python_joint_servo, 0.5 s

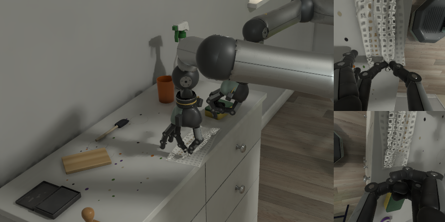R joints 90 21 -92 104 -76 -22 156, 567 -6 51, 38 14 -91, 89 21 41, 0, tips 0 23 106, 23 11 108, 0 17 147, -23 11 108. L joints 106 33 -116 92 -72 13 147, 574 206 41, 0 0 -100, -100 3 0, 0, tips 0 8 146, 23 -77 145, 0 -9 148, -23 -77 145. Torso joints 721. Camera -35 1238 776, 49 -75 -45, -85 -52 -5
right.servo_j([1.562, 0.362, -1.605, 1.808, -1.329, -0.391, 2.726])
right.gripper.move(0.000)
right.move_thumb(0.000, 0.023, 0.106)
right.move_index(0.023, 0.011, 0.108)
right.move_middle(0.000, 0.017, 0.147)
right.move_ring(-0.023, 0.011, 0.108)
left.servo_j([1.849, 0.570, -2.020, 1.601, -1.259, 0.220, 2.560])
left.gripper.move(0.000)
left.move_thumb(0.000, 0.008, 0.146)
left.move_index(0.023, -0.077, 0.145)
left.move_middle(0.000, -0.009, 0.148)
left.move_ring(-0.023, -0.077, 0.145)
torso.move(0.721)

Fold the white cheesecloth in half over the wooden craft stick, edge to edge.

right.servo_j([1.757, 0.074, -1.822, 1.285, -1.372, 0.212, 2.726])
right.move_thumb(0.000, 0.022, 0.105)
right.move_middle(0.000, 0.014, 0.146)
right.move_ring(-0.023, 0.010, 0.109)
left.servo_j([1.849, 0.570, -2.020, 1.603, -1.260, 0.219, 2.561])
left.move_thumb(0.000, -0.002, 0.141)
left.move_middle(0.000, 0.006, 0.141)
